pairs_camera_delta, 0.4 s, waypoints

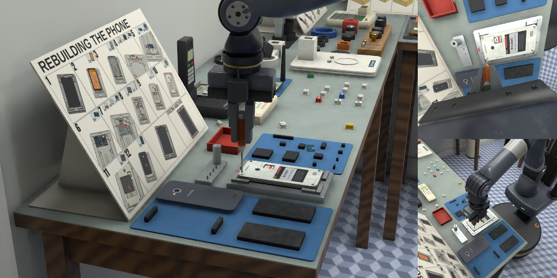R 58 -7 1126, 2 92 39, 97 8 -23, 13. Base. Camera 537, -2 -92 -39

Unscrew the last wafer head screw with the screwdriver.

position x=-2 y=+0 z=+2 rotation rx=+0.8 ry=+47.8 rz=+20.3 grip=-13 | base forward=+0 left=+0 turn_left=+0.0
